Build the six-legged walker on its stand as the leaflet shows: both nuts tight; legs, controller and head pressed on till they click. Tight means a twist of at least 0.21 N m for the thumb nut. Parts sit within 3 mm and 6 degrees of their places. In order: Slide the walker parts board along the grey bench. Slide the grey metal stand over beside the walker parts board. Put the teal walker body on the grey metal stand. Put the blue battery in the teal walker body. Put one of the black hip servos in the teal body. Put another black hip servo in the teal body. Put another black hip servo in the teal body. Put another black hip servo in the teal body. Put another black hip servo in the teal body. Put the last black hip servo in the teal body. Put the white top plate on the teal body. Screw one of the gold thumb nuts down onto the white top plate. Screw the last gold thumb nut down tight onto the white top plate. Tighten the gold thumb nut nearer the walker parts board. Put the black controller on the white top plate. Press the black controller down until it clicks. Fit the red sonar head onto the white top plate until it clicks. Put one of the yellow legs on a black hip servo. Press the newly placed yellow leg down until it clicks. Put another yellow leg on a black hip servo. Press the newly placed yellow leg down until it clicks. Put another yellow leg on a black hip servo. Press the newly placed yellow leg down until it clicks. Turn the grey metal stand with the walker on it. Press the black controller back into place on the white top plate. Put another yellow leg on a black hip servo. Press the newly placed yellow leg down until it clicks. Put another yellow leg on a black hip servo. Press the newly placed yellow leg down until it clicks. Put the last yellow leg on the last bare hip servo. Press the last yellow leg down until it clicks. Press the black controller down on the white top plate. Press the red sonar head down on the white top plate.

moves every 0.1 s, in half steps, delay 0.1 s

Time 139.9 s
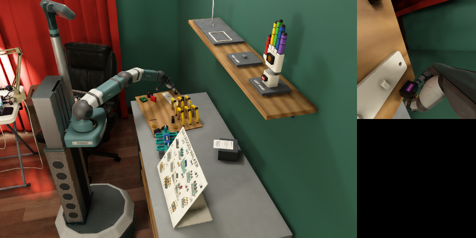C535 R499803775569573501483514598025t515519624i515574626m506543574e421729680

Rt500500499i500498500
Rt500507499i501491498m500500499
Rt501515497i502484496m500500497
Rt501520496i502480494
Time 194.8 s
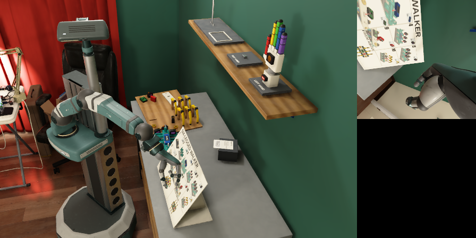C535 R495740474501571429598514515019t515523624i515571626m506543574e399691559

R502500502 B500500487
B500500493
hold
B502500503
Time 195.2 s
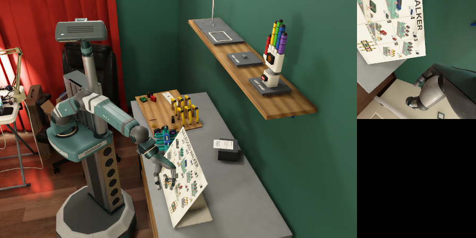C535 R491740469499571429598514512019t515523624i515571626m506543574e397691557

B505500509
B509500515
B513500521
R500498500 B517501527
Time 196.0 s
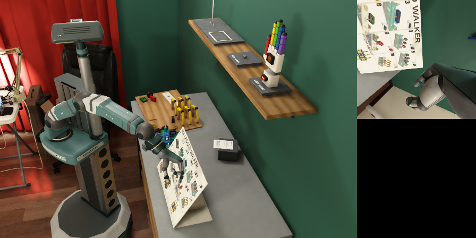C535 R501740480508571430596514525019t515523624i515571626m506543574e396691555

B533502552
B536502557
B539502560
B541502563
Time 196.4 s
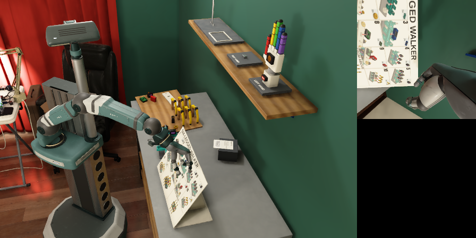C535 R511740493519571432591514540019t515523624i515571626m506543574e396691551

R499500502 B543503568
B545503573
B547504574
B550504577
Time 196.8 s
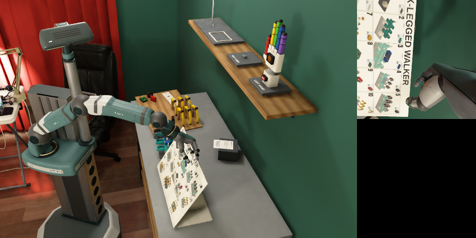C535 R521740514533571437580514558019t515523624i515571626m506543574e396691546

R502500501 B552504579
B552504580
B553504583
B554505585
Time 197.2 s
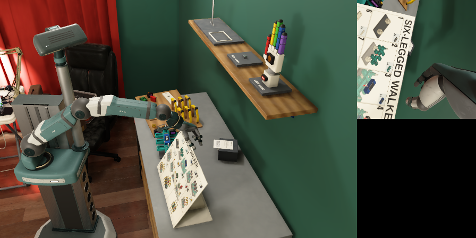C535 R527740538547571447564514576019t515523624i515571626m506543574e398691540

B554505586
B554505584
B555505584
B555505585
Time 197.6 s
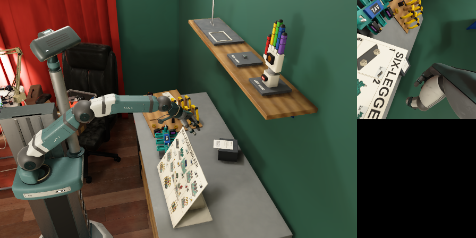C535 R526740567559571461542514590019t515523624i515571626m506543574e401691534

B554505584
B553505583
B553505581
B551505579
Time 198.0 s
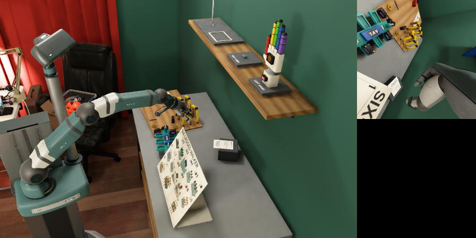C535 R518740593567571478518514597019t515523624i515571626m506543574e406691529

B550504577
B548504574
B546504571
B544504568
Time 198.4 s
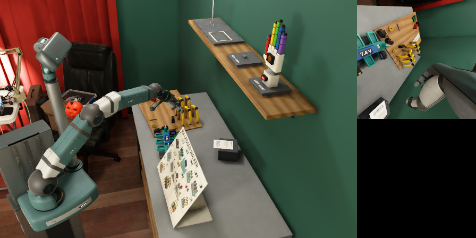C535 R505740614570571494494514599019t515523624i515571626m506543574e411691526

B542503563
B540503558
R500498498 B537503555
B534502551
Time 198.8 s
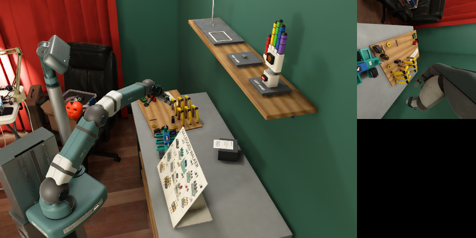C535 R491740630570571508475514596019t515523624i515571626m506543574e416691525

B531502544
B528502540
R500500500 B525502535
B522501529
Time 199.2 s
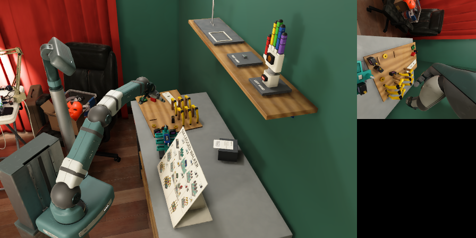C535 R478740639568571518461514591019t515523624i515571626m506543574e420691524

R500500500 B518501523
R501500498 B514501519
B511501516
R500500500 B508501511
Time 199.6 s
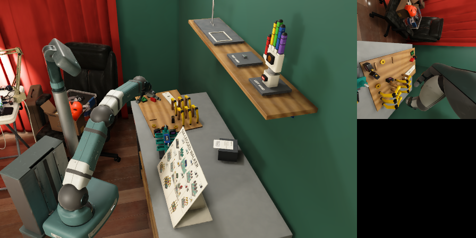C535 R472740643567571523454514588019t515523624i515571626m506543574e422691524

B504501506
hold
R498498499
hold
